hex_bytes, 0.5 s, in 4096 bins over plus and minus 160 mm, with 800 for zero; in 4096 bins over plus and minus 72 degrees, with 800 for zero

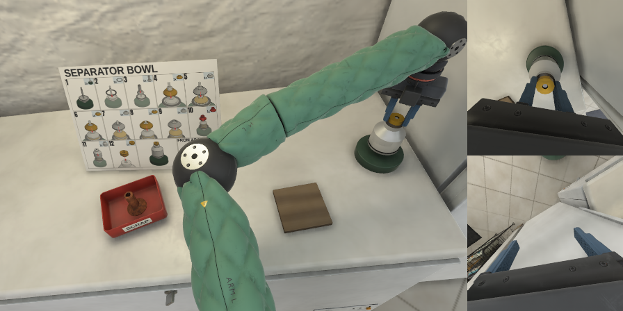R 690 424 251, 0 100 0, -97 0 24, 110. L 361 512 496, 0 100 0, 87 0 -49, 32. Camera 662, -6 78 62, 100 8 0

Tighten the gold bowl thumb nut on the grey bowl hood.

8047FE7FE8008008000008008008008008007FA9CC
